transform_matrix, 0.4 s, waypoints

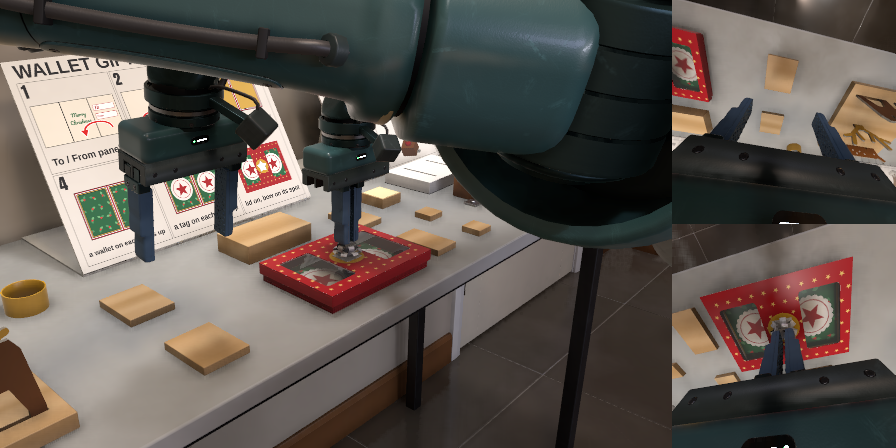R 467 -66 59, 0 1 -100, 3 100 1, 5. L 450 189 140, 13 0 -99, 3 100 1, 80. Base. Camera -86 539 398, 64 -67 -37, -73 -69 -1
right matrix: -1.000 0.026 0.000 0.467 0.026 1.000 0.012 -0.066 0.000 0.012 -1.000 0.059; gripper: 0.005
left matrix: -0.991 0.032 0.131 0.450 0.032 0.999 0.001 0.189 -0.131 0.006 -0.991 0.140; gripper: 0.080
base: 0.000 0.000 0.000

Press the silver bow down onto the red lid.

right matrix: -1.000 0.025 -0.001 0.467 0.025 1.000 0.011 -0.066 0.001 0.010 -1.000 0.054; gripper: 0.008
